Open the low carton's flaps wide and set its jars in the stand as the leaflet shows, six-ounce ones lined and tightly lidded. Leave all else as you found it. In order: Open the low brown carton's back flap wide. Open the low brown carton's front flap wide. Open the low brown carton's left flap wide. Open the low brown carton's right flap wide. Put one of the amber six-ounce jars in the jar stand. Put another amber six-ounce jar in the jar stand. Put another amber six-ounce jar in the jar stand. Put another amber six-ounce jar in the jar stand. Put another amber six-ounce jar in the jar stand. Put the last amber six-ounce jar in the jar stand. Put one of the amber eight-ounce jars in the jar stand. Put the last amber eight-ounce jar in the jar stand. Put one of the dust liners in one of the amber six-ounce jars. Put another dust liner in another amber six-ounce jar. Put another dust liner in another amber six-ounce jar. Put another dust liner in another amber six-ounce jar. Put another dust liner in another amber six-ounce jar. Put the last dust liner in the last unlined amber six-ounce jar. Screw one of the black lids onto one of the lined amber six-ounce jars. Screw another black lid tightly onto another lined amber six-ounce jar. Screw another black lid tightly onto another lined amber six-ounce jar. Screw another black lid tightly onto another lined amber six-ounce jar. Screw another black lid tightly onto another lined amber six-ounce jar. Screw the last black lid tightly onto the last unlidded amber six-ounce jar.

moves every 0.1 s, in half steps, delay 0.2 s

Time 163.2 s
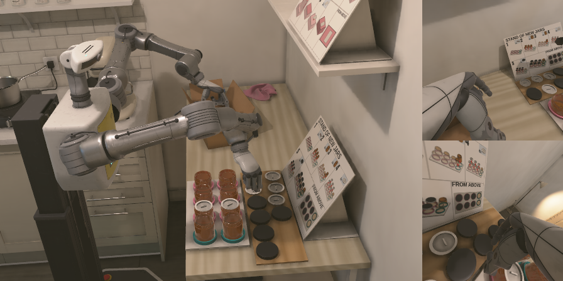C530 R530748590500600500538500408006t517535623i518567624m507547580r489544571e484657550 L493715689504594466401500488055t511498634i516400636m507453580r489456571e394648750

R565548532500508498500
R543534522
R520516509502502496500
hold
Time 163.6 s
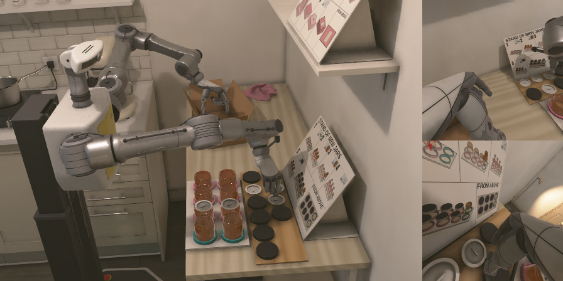C530 R546759597498600500532500405006t517535623i518567624m507547580r489544571e483674564 L493715689504594466401500488055t511498634i516400636m507453580r489456571e394648749

hold
hold
R498512498
R498524498
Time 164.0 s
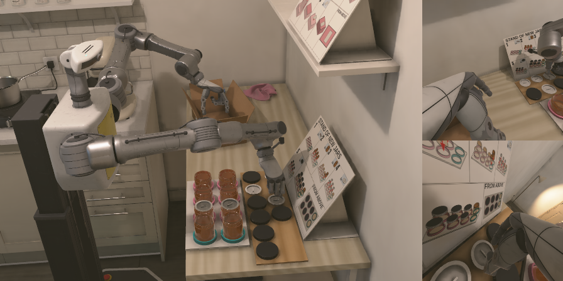C530 R547760598500600500531500405006t517535623i518567624m507547580r489544571e483675565 L493715689504594466401500488055t511498634i516400636m507453580r489456571e394648749

R496530498
R496528498
R498524496
R498522496
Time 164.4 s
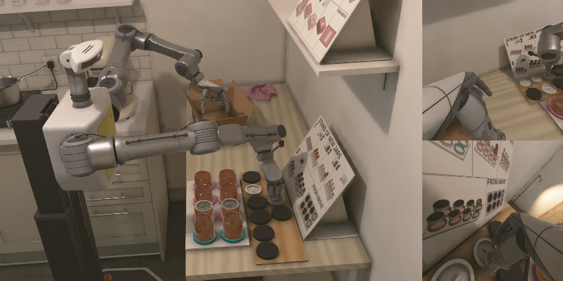C530 R547765598500600500532500405006t517535623i518567624m507547580r489544571e483679567 L493715689504594466401500488055t511498634i516400636m507453580r489456571e394648750

R496514498
hold
hold
Ri500501500
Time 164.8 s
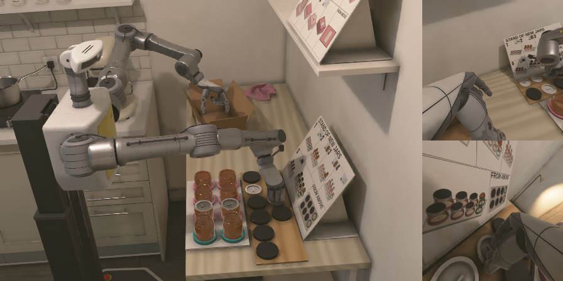C530 R547768598500600500531500405005t517536622i518566624m507547580r489544571e483682567 L493715689504594466401500488055t511498634i516400636m507453580r489456571e394648750

Rt500501500i500499500
Rt501504500i501495500
hold
Rt500504500i500495500
Rt500504500i500495500
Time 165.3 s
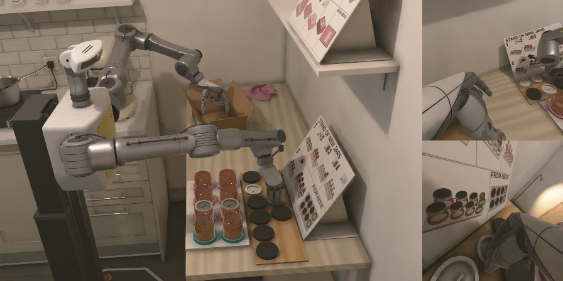C530 R547769598500600501531500405000t518539622i519562624m507547580r489544571e483682567 L493715689504594466401500488055t511498634i516400636m507453580r489456571e395648750

Ri500495500
Rt500499500i501495500
Rt501508497i502493496m500500499r500500499
Rt502517492i503485490m500500497r500500497
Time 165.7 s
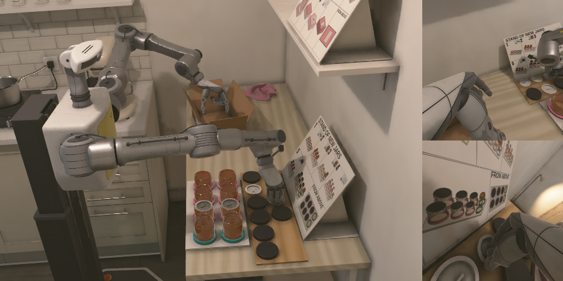C530 R547769598500600500531500405000t518540622i519558624m507547580r489544571e483682567 L493715689504594466401500488055t511498634i516400636m507453580r489456571e394648750

Rt503525488i504480485m500500496
R498498498t502523489i503481487r500500497
R498484498t503523489m500500497r500500497
R498462498t503523489m500500497r500500497
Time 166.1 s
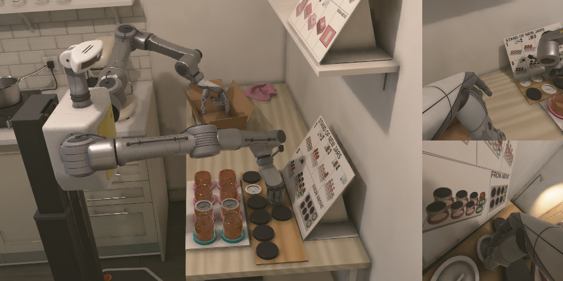C530 R547769598500600500531500405000t518542621i520556622m507547576r489544568e483682567 L493715689504594466401500488055t511498634i516400636m507453580r489456571e394648750

R498426498t503523489i504480486m500500497r500500497
R490400496498500502500t503523489m500500497r500501497
R460400498t503523488m500500497r500501497
R424420501498500504500t503523488m500500497r500501497
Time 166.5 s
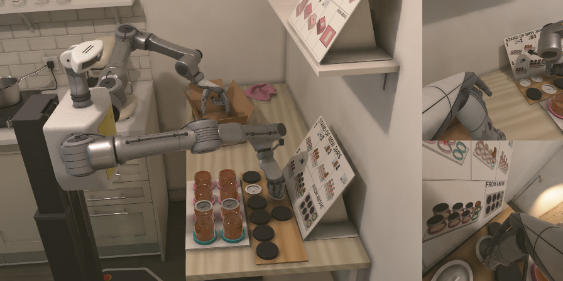C530 R547756598500600500532500405000t518543622i520557623m507547572r489544564e483672564 L493715689504594466401500488055t511498634i516400636m507453580r489456571e394648750

R392454502t503523488m500501497r500501498e497426468
R372482503498498506500t503523488e495444472
R362498503t503523488r500501499
R360498505498500508500t503523488m500501499
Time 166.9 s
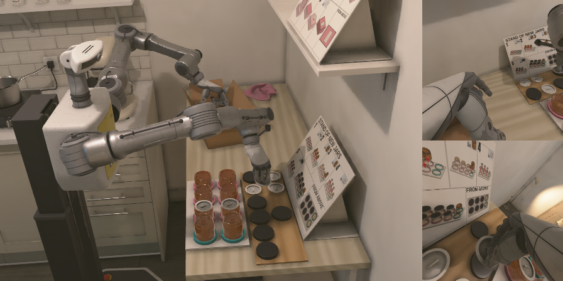C530 R531746599500600499532499405000t518543622i520557623m507548569r489545561e483658558 L493715689504594466401500488055t511498634i516400636m507453580r489456571e394648750

R360498503498500508500t503523488
R360500503496498508500t503523488
R364500503t503523488
R372500503498500506500t503523488
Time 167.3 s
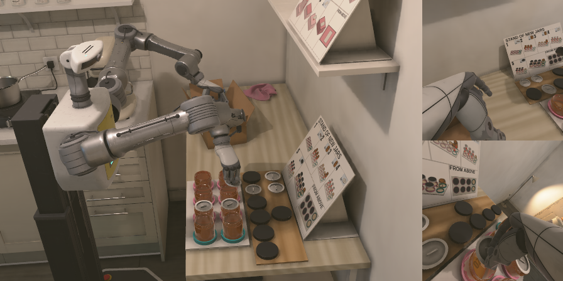C530 R499746600496600498534499406000t518543622i520557623m507549568r489546560e482650554 L493715689504594466401500488055t511498634i516400636m507453580r489456571e394648750

R402508502498500506500t503523488
R436514500t503523488
R468512499t503523488
Rt503523488
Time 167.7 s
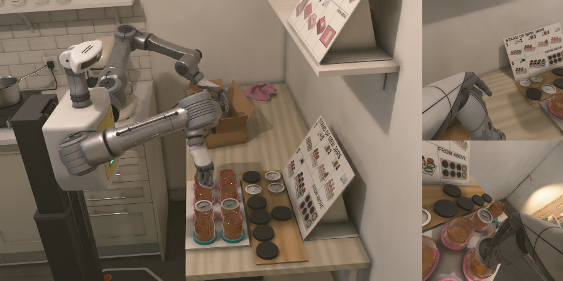C530 R479747600494600497534499406000t518543622i520557623m507549568r489546560e482650557 L493715689504594466401500488055t511498634i516400636m507453580r489456571e395648750

Rt503523487
Rt503523487
R498500498t503523487
R496506498502500494500t503523487
R494514496505500486500t503523487
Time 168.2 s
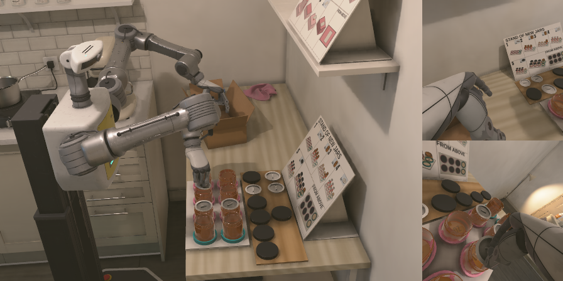C530 R478748600493600497534499406000t518543622i520557623m507549568r489546560e482650558 L493715689504594466401500488055t511498634i516400636m507453580r489456571e394648750

R492518496507500482500t503523487i504480486e497498514
R492516496507500484500t503523487
R496512498504500490500t503523487
R502510498502500494500t503523487
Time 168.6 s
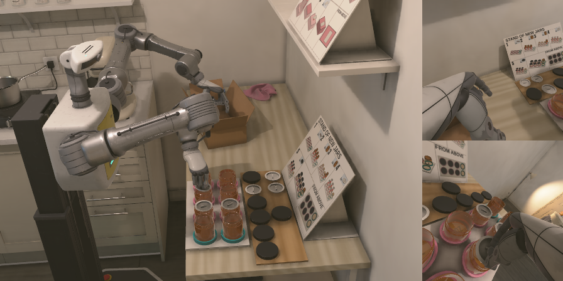C530 R477751600503600500534500406000t518543622i520557623m507549568r489546560e481650560 L493715689504594466401500488055t511498634i516400636m507453580r489456571e394648750

R500514498506500488500t503523487
R496518498509500478500t503523487
R494512498507500482500t503523487
Rt503523488
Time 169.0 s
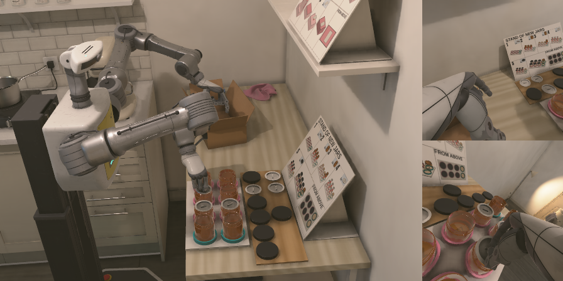C530 R478753600509600503534500406000t518543622i520557623m507549568r489546560e481651561 L493715689504594466401500488055t511498634i516400636m507453580r489456571e394648750

Rt503523488
Rt503523488
Rt502518491i502485490
Rt501506497i501494497
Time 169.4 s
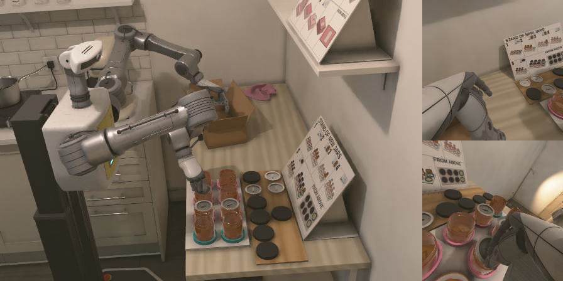C530 R478754600517598506534500406000t518543622i520557623m507549568r489546560e481651563 L493715689504594466401500488055t511498634i516400636m507453580r489456571e395648749

Rt500499500i499500500
Ri500501500
Rt500499500i500502500
Rt500498500
Rt499496500i499504500
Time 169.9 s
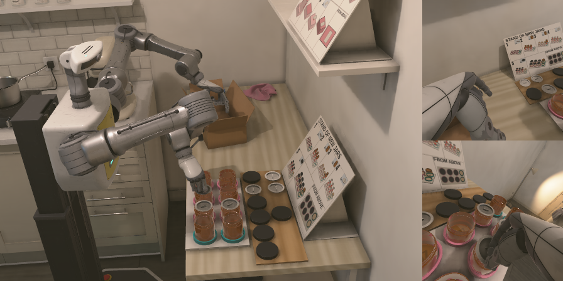C530 R478755600517598506534500406000t518542621i521558623m507549568r489546560e481651563 L493715689504594466401500488055t511498634i516400636m507453580r489456571e395648749

Rt499494501i499507501m500499504r500499503
Rt499493502i499506501m500498507r500498506
Rt499493502i499504501m500498508r500497507
R498496498t499493502i499503501m499500507r500499506
R498478498t499494501i498503501m499500505r500500505
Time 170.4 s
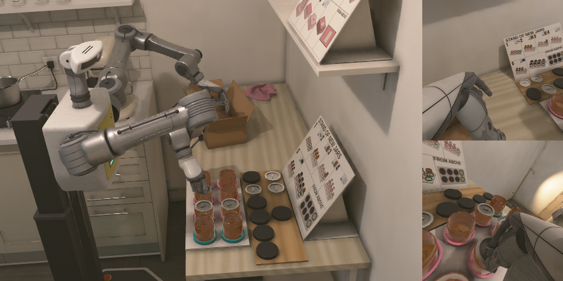C530 R478755600517598506534500406001t518538621i520563623m507547572r489545563e481651562 L493715689504594466401500488055t511498634i516400636m507453580r489456571e394648750

R500456498500498500500t499495501r500500503
R506444502498492500500t500501500i499500500m500500502
R520448505498482502500t501504500i500499500r500500501
R561468516496466504500t501505499
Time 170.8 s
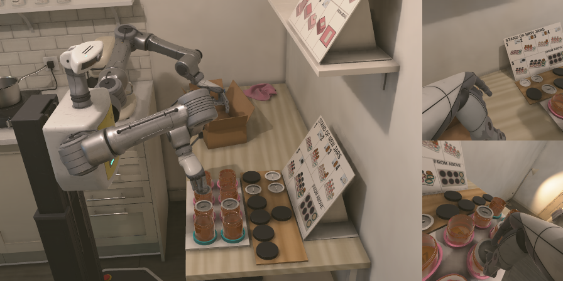C530 R478749600517598507535500406009t516531623i518567624m506546579r489544571e480645560 L493715689504594466401500488055t511498634i516400636m507453580r489456571e394648750

R599486528494454506500
R621496535492444508500
R627498537494440508500i500499499e503504486
R629500537494440506500
